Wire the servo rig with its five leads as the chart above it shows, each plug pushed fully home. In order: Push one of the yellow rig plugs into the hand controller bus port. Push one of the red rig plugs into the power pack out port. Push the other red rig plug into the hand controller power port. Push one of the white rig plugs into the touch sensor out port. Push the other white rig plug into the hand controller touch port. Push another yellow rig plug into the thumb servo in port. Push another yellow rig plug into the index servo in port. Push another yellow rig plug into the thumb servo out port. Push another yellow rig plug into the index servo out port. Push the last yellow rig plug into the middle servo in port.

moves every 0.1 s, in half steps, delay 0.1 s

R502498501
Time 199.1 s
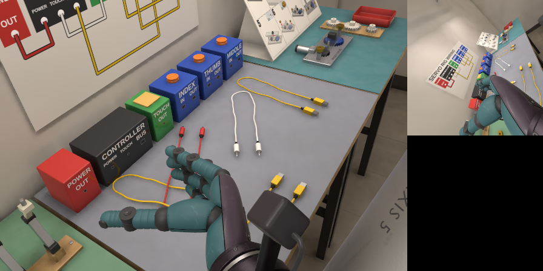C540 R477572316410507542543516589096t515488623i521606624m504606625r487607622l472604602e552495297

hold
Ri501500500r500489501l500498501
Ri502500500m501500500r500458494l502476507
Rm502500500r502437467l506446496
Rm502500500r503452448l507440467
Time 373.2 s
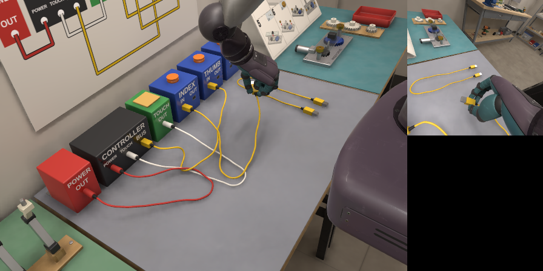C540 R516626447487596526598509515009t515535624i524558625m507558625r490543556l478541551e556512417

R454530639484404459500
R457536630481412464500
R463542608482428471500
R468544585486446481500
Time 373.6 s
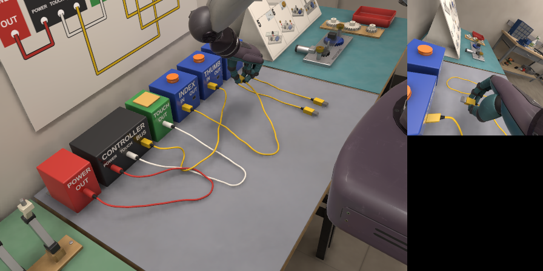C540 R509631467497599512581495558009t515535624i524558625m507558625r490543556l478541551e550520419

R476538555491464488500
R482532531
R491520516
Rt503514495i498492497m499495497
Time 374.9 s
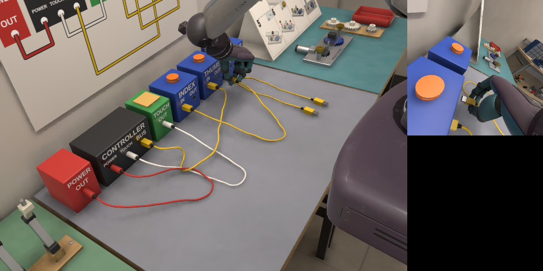C540 R506637474501600507571494571009t515534624i524558625m506558625r490543556l478541551e547528420

R486500504496498500500
R486500504495498502500
R487498507495498502500
R487498507
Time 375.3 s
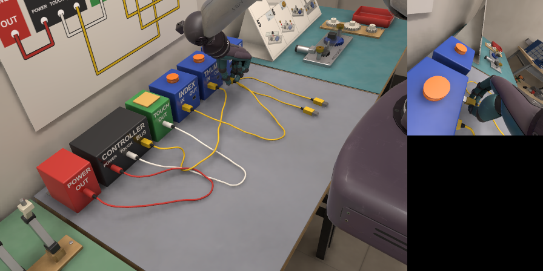C540 R503637475500600505570496571009t515534624i524558625m506558625r490543556l478541551e546529421

R489498508
R487498507
R487498507
R487498507
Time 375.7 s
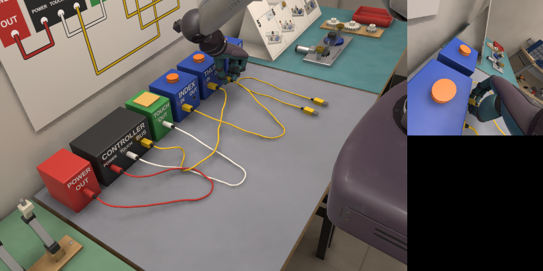C540 R501637476500600503570497572009t515534624i524558625m506558625r490543556l478541551e545530420

R488498505
R488498505
R485496506t502512496
R484498505t502514495i499491497m500495498
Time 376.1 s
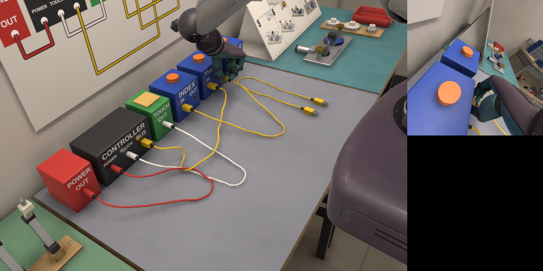C540 R500637477500600503570497571009t515534624i523559625m506558625r490543556l478541551e544532420

R482496504t503515495i499490497m500494498
R482498504m500493497
R480496503i498489496
R479498504
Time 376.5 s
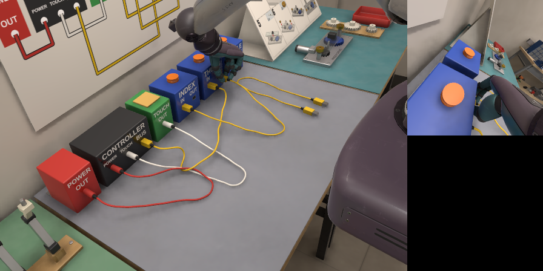C540 R499637478501600503570497571008t514536624i524559626m505559625r490543556l478541551e542533420

R477496503
R476496502
R478498502
R477496503
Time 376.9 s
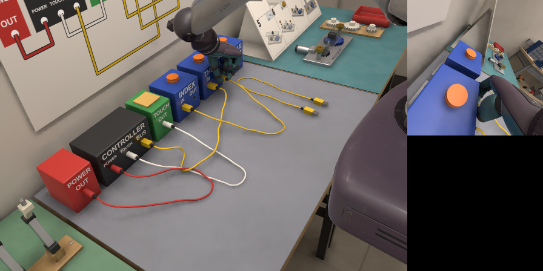C540 R498637478501600503570497571008t514536624i524559626m505559625r490543556l478541551e541534420

R475496504t503515495i498490497
R472496505
R499498497502498501500
hold
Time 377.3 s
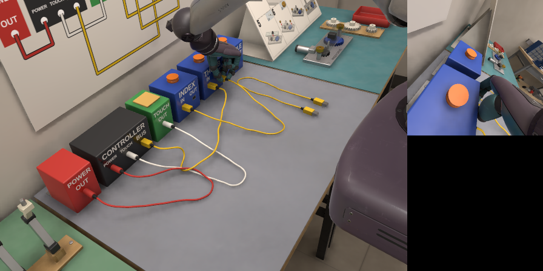C540 R498637478502600503571497571008t513537623i525560626m504560625r490543556l478541551e541534420

hold
hold
hold
hold
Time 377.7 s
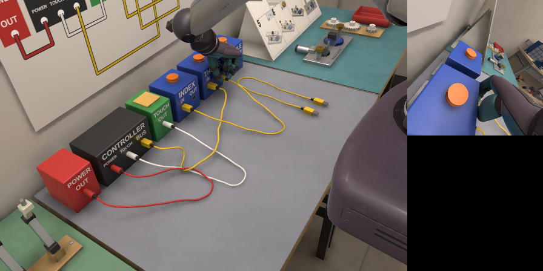C540 R498637478502600503570496571008t514537624i525560626m505560625r490543556l478541551e541533420

R497496496501498503500
R500496496
hold
R503498495
hold
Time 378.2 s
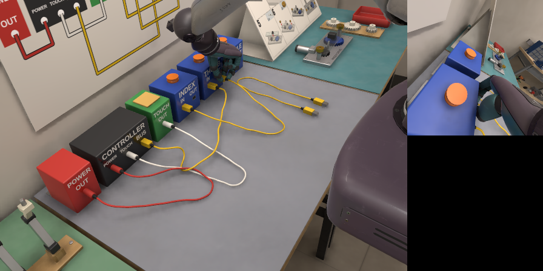C540 R498637478501600504570497571008t514537624i525560626m505560625r490543556l478541551e542533420

hold
Rt501514495
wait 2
Rt500507497i499495498m500496498
Rt501500500i500499500m500499500
Rt500498500i500502500m500502500
Rt500496500i500504500m500504500
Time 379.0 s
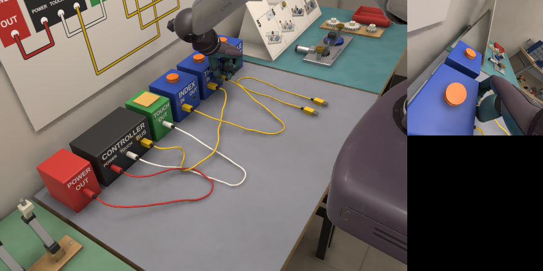C540 R498637478501600504570497572011t515535624i526561626m506560625r490543556l478541551e542532420

Rt500493500i500508499m500508500r500499502l500499501
R503498499i499506499r500497503l501497503
Ri499503500m500503500r500498506l501498505
Ri499500500r500499504
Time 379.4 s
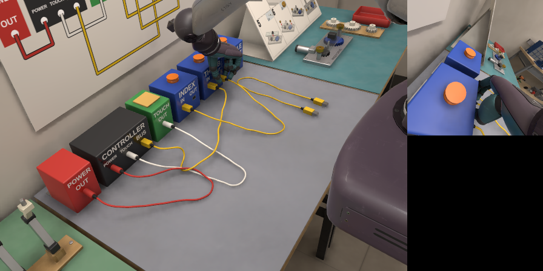C540 R498637478501600504570497572025t515528624i525568625m506568626r490540558l478539553e542532420

R503496499t500499501i499499500m501499500r500500503
R502492497r500500502l500500502
R507484495t500499500r500500502
R512472491r500500502l500500502
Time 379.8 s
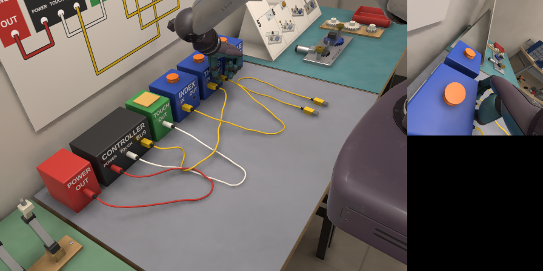C540 R498636478501600504570497572025t515527625i524567626m507567625r490540563l479539557e543531420

R525458484502498501500r500500502
R538446473502494501500r500500502l501500502
R552444465505482503500
R564448460511468504500l500500501
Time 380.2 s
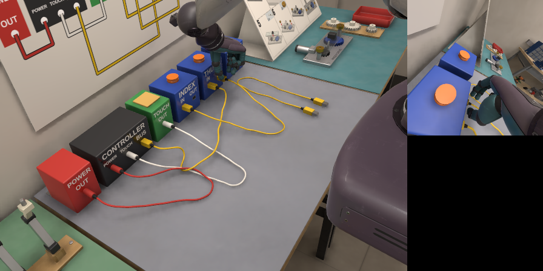C540 R502630475500600505569497573026t515527624i524567626m507567625r490540565l479539559e548523419

R567462457519448504500
R565476458527430501500e568418476
R560490458532416500500e566436480
R556498458536410497500e570460489
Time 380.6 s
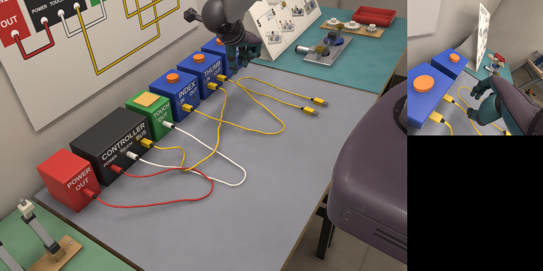C540 R512624470497599515547488588026t515527624i524567626m507567625r490540566l479539560e559509416

R551502458536406493500e580478496
R549502457535402487500e587494500
R548502458530400480500e595498498
R550502459525398475500e596494492
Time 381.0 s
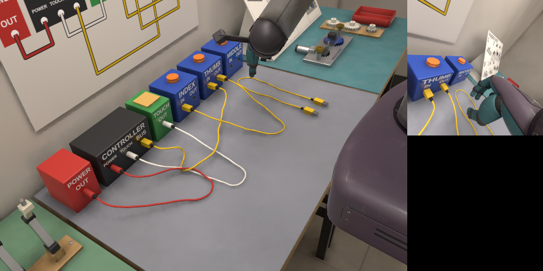C540 R520624465490595530499470595026t515527624i524567626m507567625r490540566l479539560e571507415

R551500462521398471500e598488484
R553500463517398466500e598484477
R553500466514398462500e602482470
R555500467513398459500e612488464
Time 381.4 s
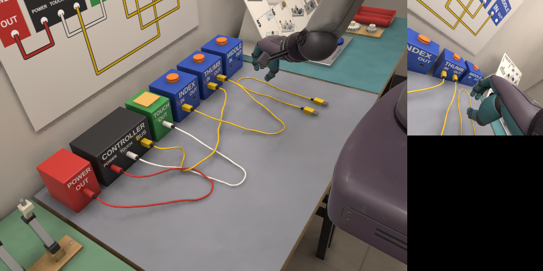C540 R527624460488593534446465577026t515527624i524567626m507567625r490540566l479539560e585504412

R554500468511404460500e624502459
R550500475508416465500e620512462
R545500484505430471500e588510469
R540502490503440474500e530492483
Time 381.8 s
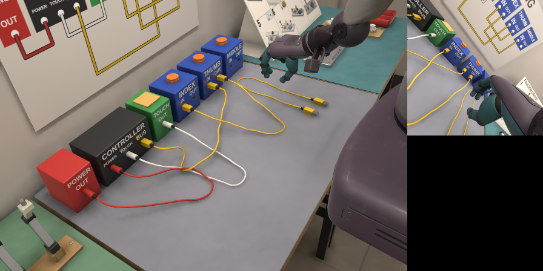C540 R534625454489594533411476539026t515527624i524567626m507567625r490540566l479539560e602504407

R537506491498438474500e444466501
R537508486492432473500e383454513
R538510480484422471500e354460519
R543512476475412468500e357484526
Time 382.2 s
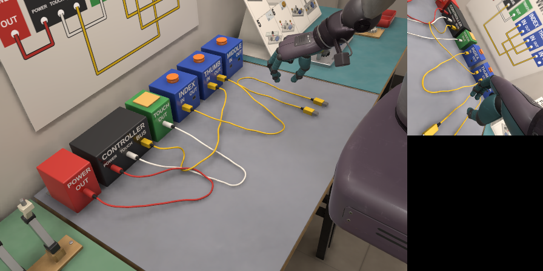C540 R540626453491595529401488507026t515527624i524567626m507567625r490540566l479539560e591499407

R547516473467406468500
R551522474465406469500
R549528474466412474500e400558543
R541534479470426481500e411566540
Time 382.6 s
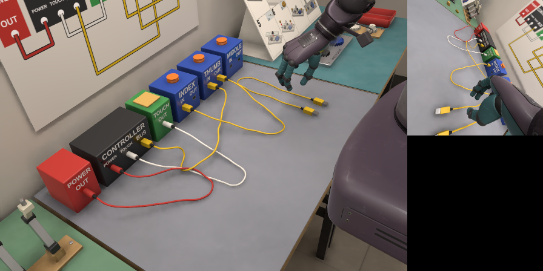C540 R546629449496599512408501461026t515527624i524567626m507567625r490540566l479539560e574503413

R529534484477444487500e424564533
R517532491485464494500e442554525
R508526493490480497500e461540517
R503516495497490498500
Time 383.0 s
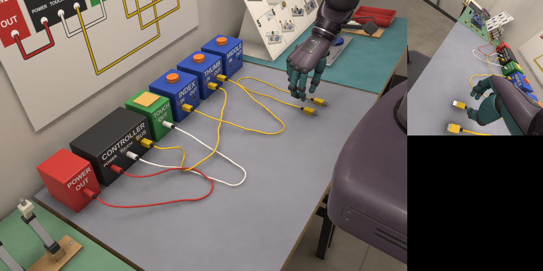C540 R551634446501600499423501436026t515527624i524567626m507567625r490540566l479539560e564511417

R501508498
hold
hold
hold
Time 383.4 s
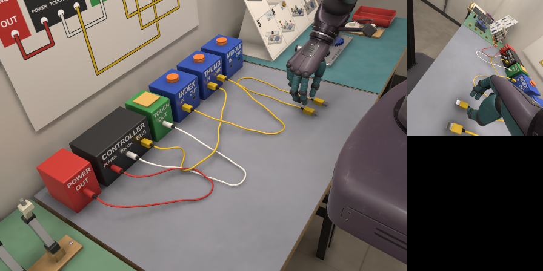C540 R551636446502600498425500434026t515527624i524567626m507567625r490540566l479539560e562513418

R501508498
R501518498500498500500
R503534499
R503542499500496500500
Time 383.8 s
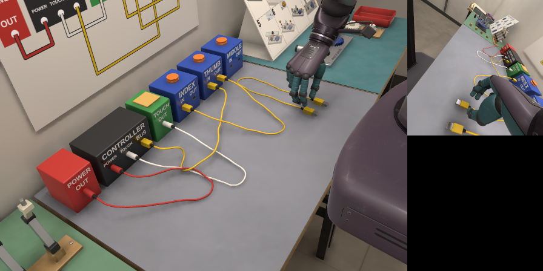C540 R551638446502600498425500434026t515527624i524567626m507567625r490540566l479539560e562514419

R503544499
R503538499
R501526498
R501516498
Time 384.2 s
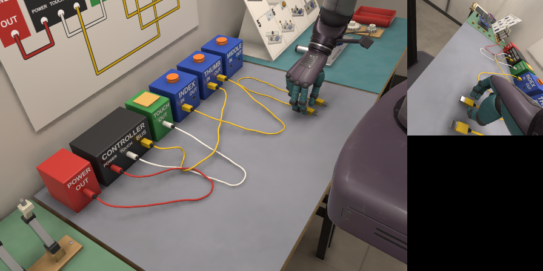C540 R552644446502600498426500433026t515527624i524567626m507567625r490540566l479539560e562520421

hold
hold
hold
Rt500504500i500494500m500495500
R502502497
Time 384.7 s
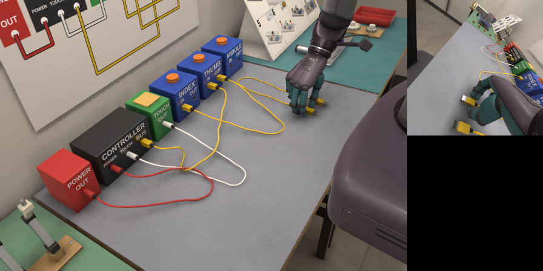C540 R552645446502600498426500433024t515527624i524566626m507566625r490540566l479539560e562520421

Rt500504500i500494500m500495500
Rt500504500i500493499m500495500
Rm500495500
Rt500504500i500494500m500495500
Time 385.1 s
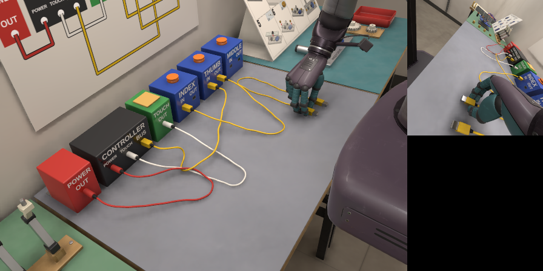C540 R552645446502600498426500433012t515532624i524559625m507559625r490540566l479539560e562520421

Rt500502500i499499500m500499500
Rt501509497i499496498m499497498r500501498l500501498
Rt502515495i498494497m499495497r500500497l501500497
Rt502517494i499492497m499493497l501501497
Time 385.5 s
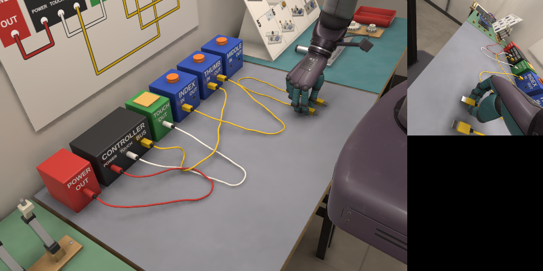C540 R552645446502600498426500433009t515534624i524558625m506558625r490540564l479539558e562520421

R502500497i498491497m500493497r500500497l501501497
R501492498r500500497
R502484497r500500497l500500498
R499466497502502501500r500500497l500500498
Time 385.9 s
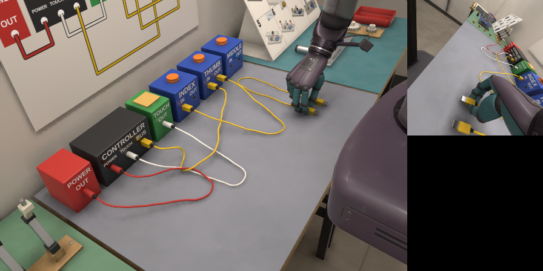C540 R552645446502600498426500433008t515534624i523558625m506557624r491540560l479540555e562520421

R497450496503504499500t501510497i499493498m500495498l500500498
R490438497506514501500r499501498l500501498e509438475
R481434496511528504500t501511497r499501498l500501498
R469438494517546510500
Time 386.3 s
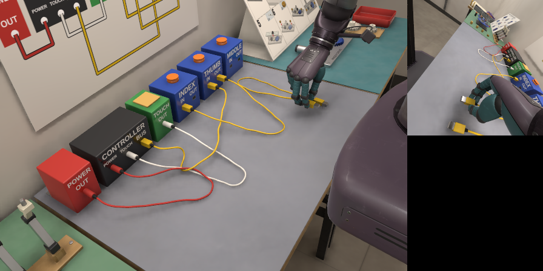C540 R551637446501600501422502437009t515534624i524558626m507557625r490541557l479541552e563512418

R457446495524564514500
R447456493528578520500m499495498r500502499l500501499
R442462493530588524500
R445470492527586526500t502514495i499492497m499494497e596454464
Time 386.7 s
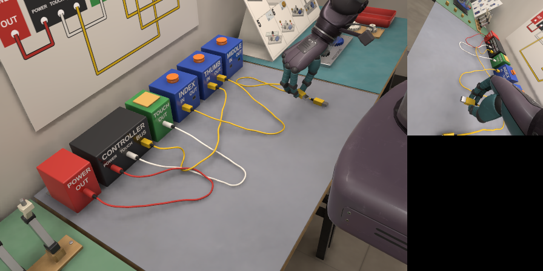C540 R543629446495599515405500470009t515534624i524558626m506557625r490542556l478542551e570500411

R449474492524582527500t502515495i498491497m500493497e619478472
R453478494517578528500t502517495m500492497e618500481
R453482494509574528500e592514492
R451486493504572530500i498490497e535516503
